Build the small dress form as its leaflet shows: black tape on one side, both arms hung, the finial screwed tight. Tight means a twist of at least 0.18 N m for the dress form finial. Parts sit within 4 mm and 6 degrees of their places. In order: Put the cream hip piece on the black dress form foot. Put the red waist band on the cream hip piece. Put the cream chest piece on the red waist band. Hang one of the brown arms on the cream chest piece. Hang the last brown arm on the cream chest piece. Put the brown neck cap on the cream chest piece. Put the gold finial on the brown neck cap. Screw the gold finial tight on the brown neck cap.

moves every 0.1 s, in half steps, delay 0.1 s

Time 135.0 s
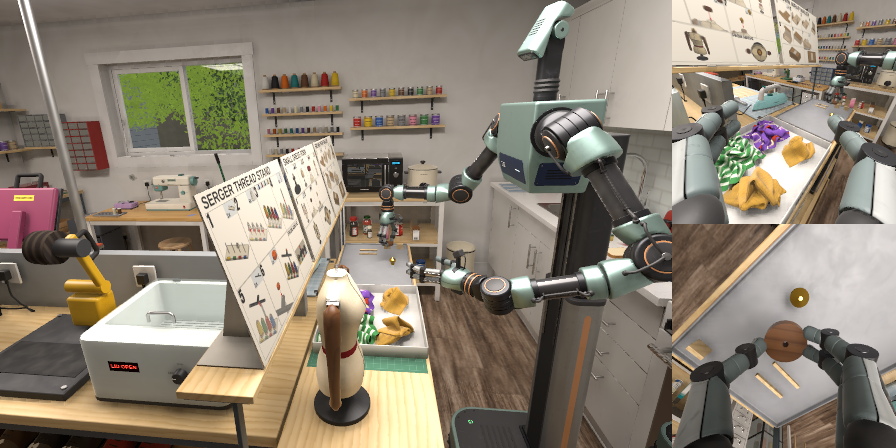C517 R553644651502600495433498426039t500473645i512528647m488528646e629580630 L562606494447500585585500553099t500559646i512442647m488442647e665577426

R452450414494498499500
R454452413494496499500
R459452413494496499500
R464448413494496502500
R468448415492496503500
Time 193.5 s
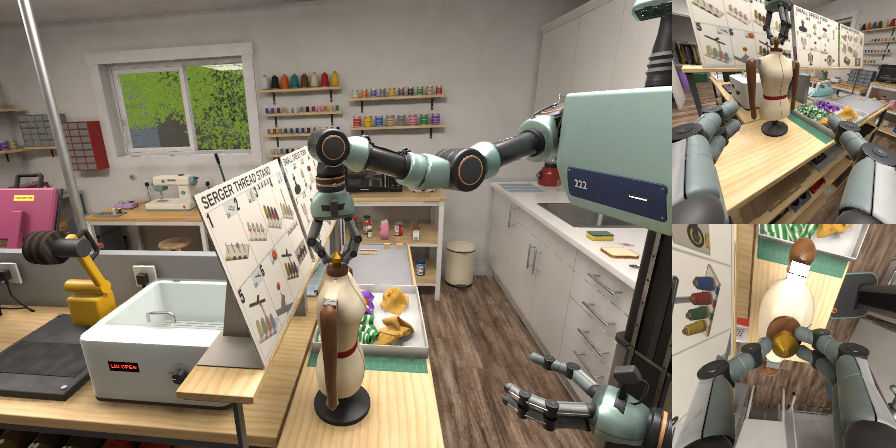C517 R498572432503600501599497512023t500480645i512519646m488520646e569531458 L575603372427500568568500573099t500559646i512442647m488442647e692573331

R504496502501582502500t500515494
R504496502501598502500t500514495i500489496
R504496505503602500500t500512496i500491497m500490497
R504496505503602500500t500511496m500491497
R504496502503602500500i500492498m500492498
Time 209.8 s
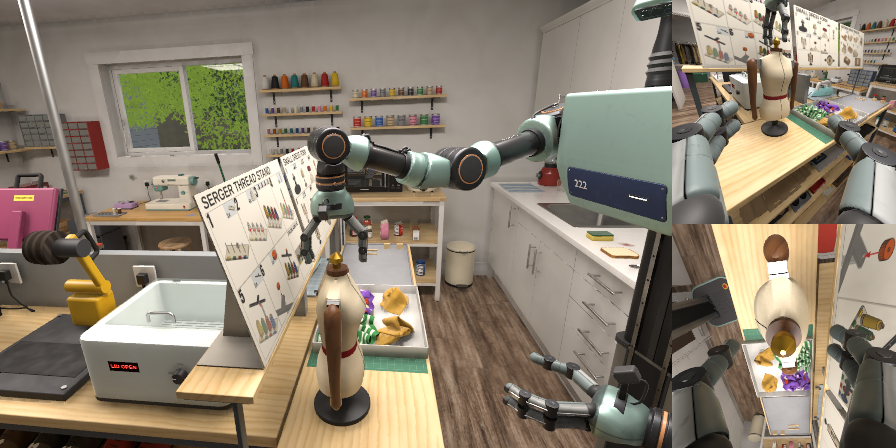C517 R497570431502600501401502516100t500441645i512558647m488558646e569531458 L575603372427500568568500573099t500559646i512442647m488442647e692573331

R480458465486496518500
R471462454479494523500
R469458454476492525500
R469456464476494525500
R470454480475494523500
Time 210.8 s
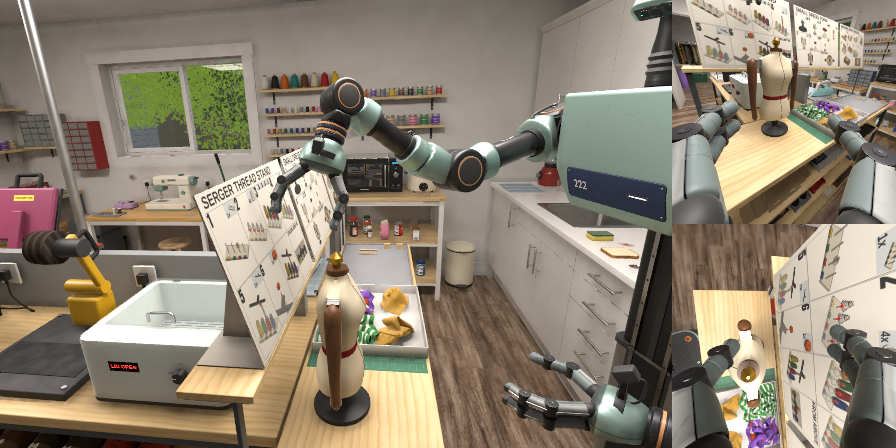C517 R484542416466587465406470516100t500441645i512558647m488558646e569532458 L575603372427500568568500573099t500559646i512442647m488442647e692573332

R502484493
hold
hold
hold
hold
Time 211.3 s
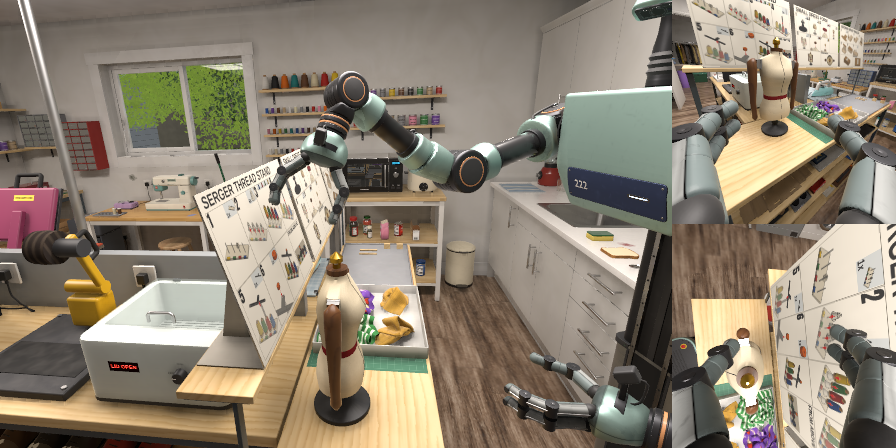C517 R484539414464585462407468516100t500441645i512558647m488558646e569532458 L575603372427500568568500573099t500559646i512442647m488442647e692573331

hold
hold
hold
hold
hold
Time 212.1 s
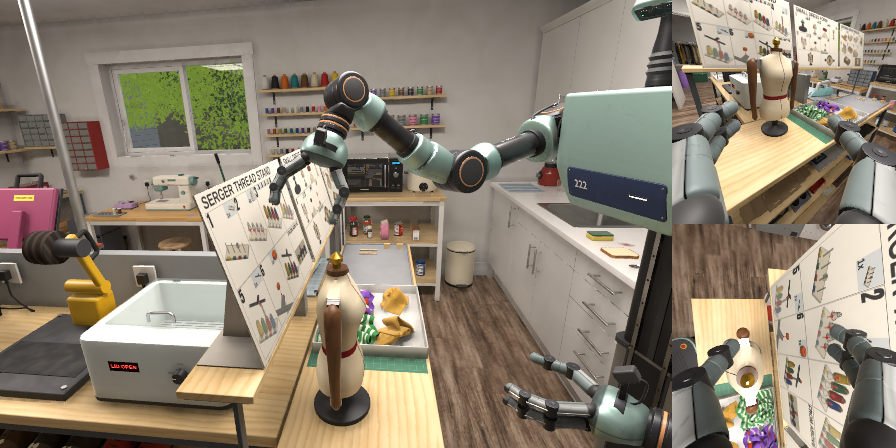C517 R484539415464585462407468516100t500441645i512558647m488558646e570532458 L575603372427500568568500573099t500559646i512442647m488442647e692573331

done
